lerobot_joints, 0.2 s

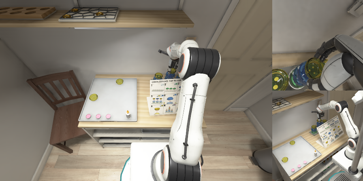R joints 9 37 82 -46 38 48, 791 -170 186, 0 -1 -100, 76 -65 1, 68, tips 22 21 177, 34 110 178, 9 111 178, -15 61 79, -31 60 72. Torso joints 586. Base. Head 0 50. Camera 19 156 828, 64 0 -77, 0 -100 0
{"j1.pos": 9.1, "j2.pos": 37.1, "j3.pos": 82.5, "j4.pos": -45.9, "j5.pos": 37.8, "j6.pos": 47.6, "grip.pos": 50, "thumb_x.pos": 21.5, "thumb_y.pos": 21.1, "thumb_z.pos": 176.8, "index_x.pos": 33.7, "index_y.pos": 110.4, "index_z.pos": 178.0, "middle_x.pos": 8.9, "middle_y.pos": 111.2, "middle_z.pos": 178.1, "ring_x.pos": -14.6, "ring_y.pos": 61.1, "ring_z.pos": 79.1, "little_x.pos": -31.2, "little_y.pos": 59.8, "little_z.pos": 72.0, "t1.pos": 586.4, "forward.pos": 0.0, "left.pos": 0.0, "turn_left.pos": 0.0, "pan.pos": -0.1, "tilt.pos": 50.5}

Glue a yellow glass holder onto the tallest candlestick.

{"j1.pos": 9.1, "j2.pos": 37.1, "j3.pos": 82.8, "j4.pos": -46.2, "j5.pos": 37.4, "j6.pos": 48.1, "grip.pos": 39, "thumb_x.pos": 22.4, "thumb_y.pos": 34.3, "thumb_z.pos": 175.6, "index_x.pos": 33.6, "index_y.pos": 104.3, "index_z.pos": 178.0, "middle_x.pos": 8.8, "middle_y.pos": 104.9, "middle_z.pos": 177.0, "ring_x.pos": -14.5, "ring_y.pos": 60.9, "ring_z.pos": 78.9, "little_x.pos": -30.5, "little_y.pos": 59.7, "little_z.pos": 72.1, "t1.pos": 586.5, "forward.pos": 0.1, "left.pos": 0.0, "turn_left.pos": 0.0, "pan.pos": -0.1, "tilt.pos": 50.5}
